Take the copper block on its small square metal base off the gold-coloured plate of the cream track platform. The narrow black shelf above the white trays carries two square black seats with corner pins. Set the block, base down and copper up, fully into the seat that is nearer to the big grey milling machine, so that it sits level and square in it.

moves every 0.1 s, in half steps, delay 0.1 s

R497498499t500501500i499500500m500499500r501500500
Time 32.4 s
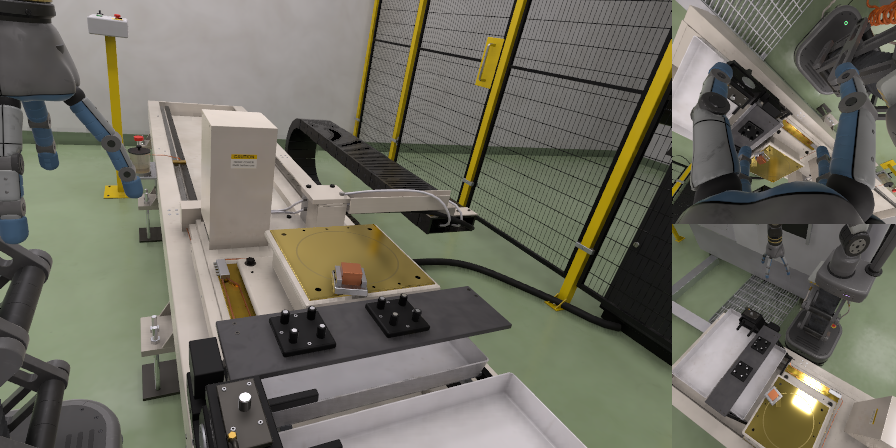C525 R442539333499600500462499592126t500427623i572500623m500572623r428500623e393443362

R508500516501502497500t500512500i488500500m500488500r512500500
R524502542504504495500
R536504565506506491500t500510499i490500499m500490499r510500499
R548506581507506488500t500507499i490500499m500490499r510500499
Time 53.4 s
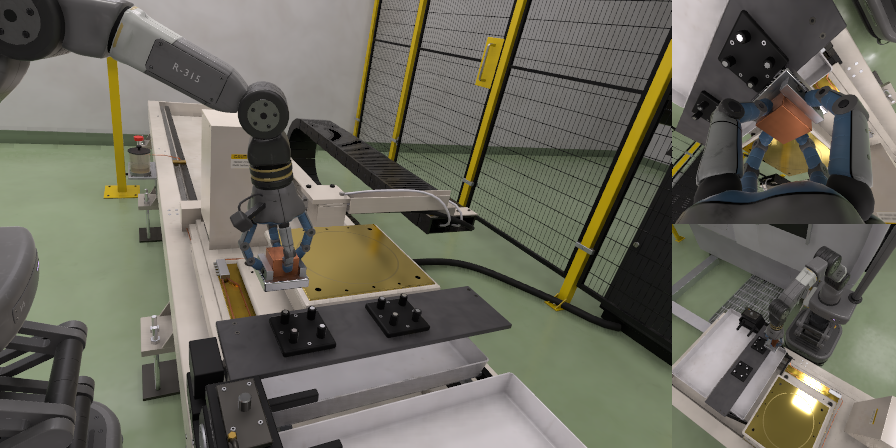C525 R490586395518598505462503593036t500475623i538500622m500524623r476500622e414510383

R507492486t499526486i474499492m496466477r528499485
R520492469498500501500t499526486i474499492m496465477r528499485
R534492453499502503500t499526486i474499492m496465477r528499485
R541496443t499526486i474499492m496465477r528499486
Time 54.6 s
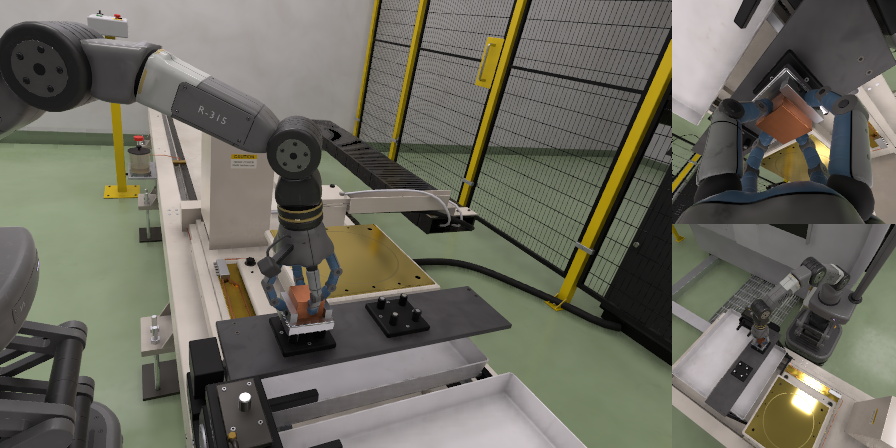C525 R501593381516599505464502593036t500475623i538500622m500524623r476500622e425521377

R497500499t499526485i475499492m495465476r528499485
R497502499t499526485i475499492m495466476r528499486
Ri475499492m495466476r528499486
Ri475499492m495466476r528499486
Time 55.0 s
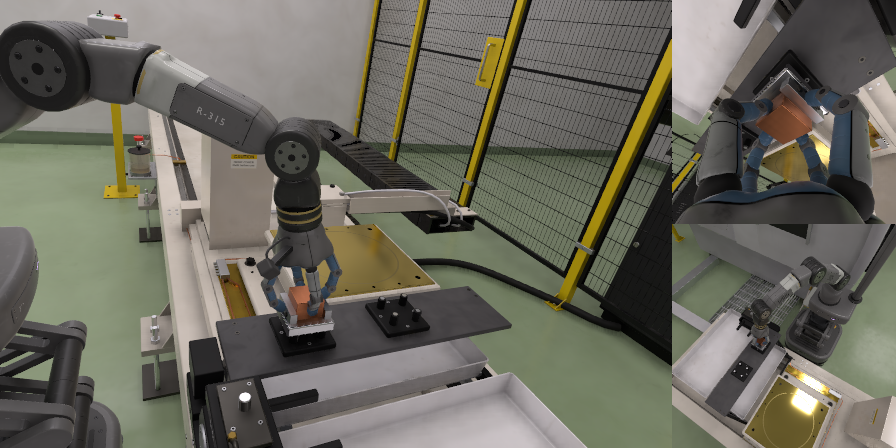C525 R501593381517598505464501593036t500475623i538500622m500524623r476500622e425521377

Ri475499492m495466476r528499486
Rt499526486i475499493m495466477r528498487
R498506501t499520490i481499495m496472484r521499491
Rt500507497i493500499m498490496r508500498
Rt500499500i501500500m500501500r499500500
Rt500497500i503500500m500503500r497500501
Rt500495500i504500500m500504500r495500501
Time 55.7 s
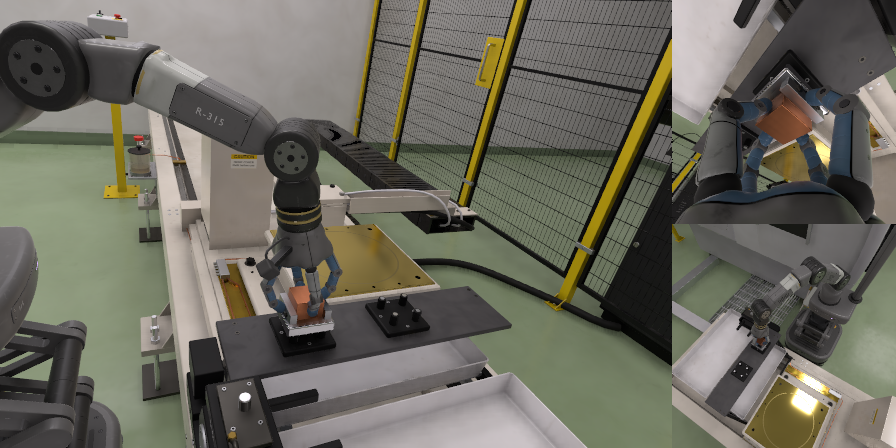C525 R501593381517598505464501593037t500474623i539500622m500525623r476500621e425521377

Rt500481500i517500501m500521500r479500502
Ri517500501r474500502
Rt500488500i509500500m500514500r472500501
Rt500497500i498500500r489500500
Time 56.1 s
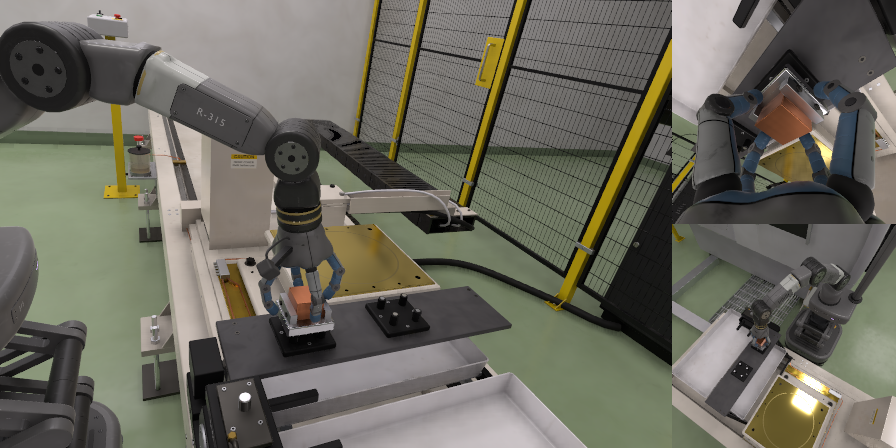C525 R501593381517598505464502593061t500461623i549500623m500536624r468500622e425521377

Ri492500500r501500500
Ri491500500
hold
R497496499t500493500i504500500m500508500r495500500
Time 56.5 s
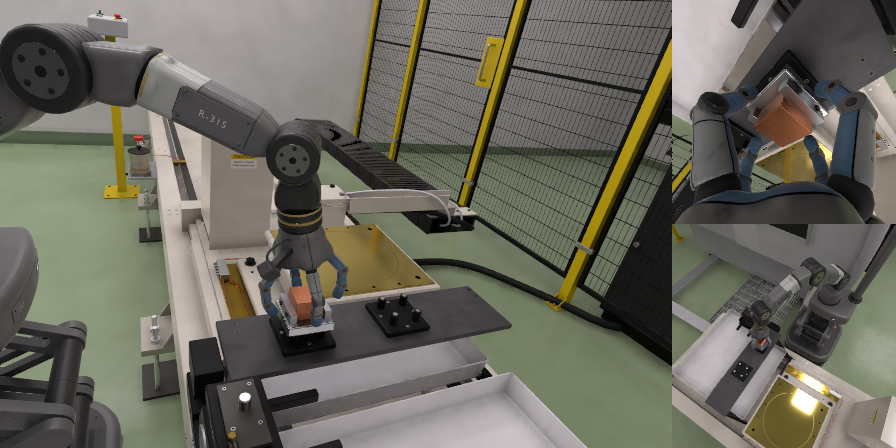C525 R501594381516599504464502593077t500455623i549500623m500545623r452500623e425522377

R497488499t500480500i518500500m500520500r482500500
R497474499t500474500i523500501m500524501r478500501
R493450497i520500499m500520499r481500500
R486426497r489500499
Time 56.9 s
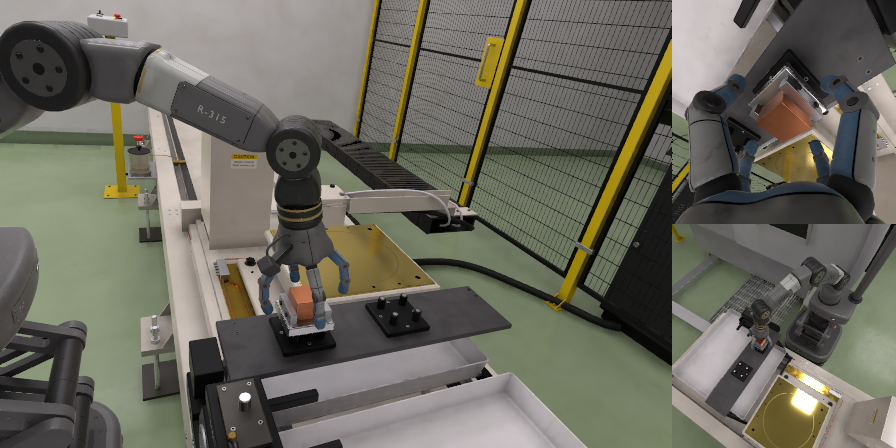C525 R501592381516599504464502593112t500436624i562500624m500562625r438500624e425521377

R476412497
R469412497
R469432497
R474454498
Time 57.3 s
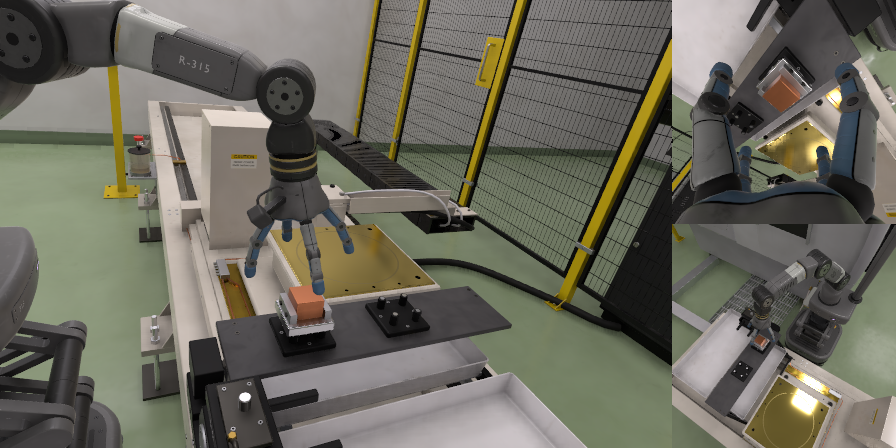C525 R497574381517599504464502593126t500427623i572500623m500572623r428500623e419514377

R484474498
R492490498
R496496498
hold
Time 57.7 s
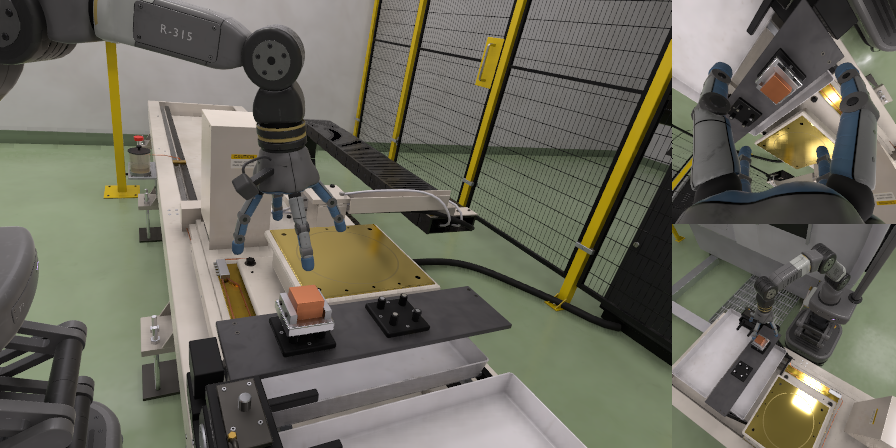C525 R493568380516599504464502593126t500427623i572500623m500572623r428500623e415510377

hold
hold
hold
hold
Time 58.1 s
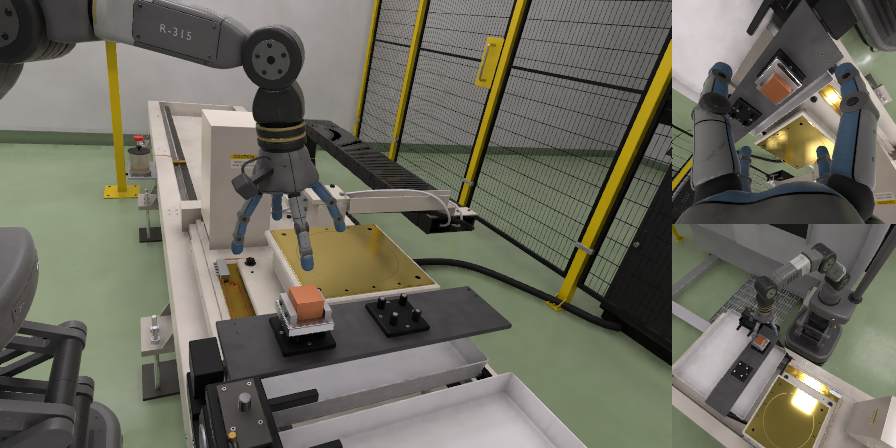C525 R493568380516599504464502593126t500427623i572500623m500572623r428500623e415510377

hold
hold
hold
hold
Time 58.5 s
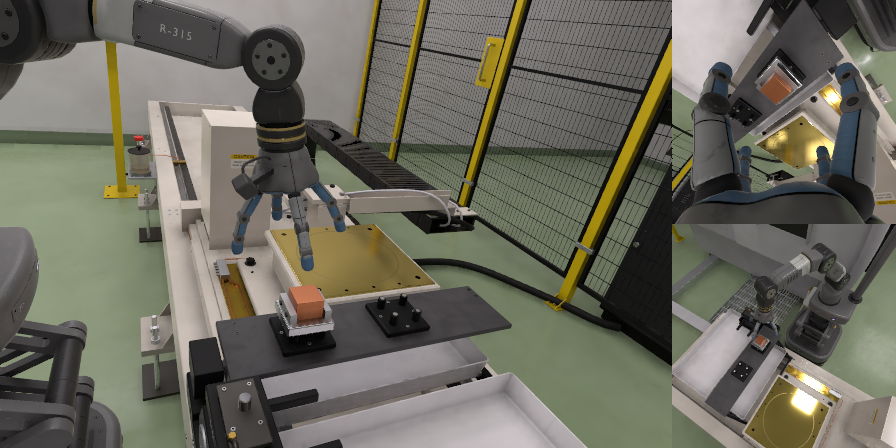C525 R493568380516599504464502593126t500427623i572500623m500572623r428500623e415510377

done
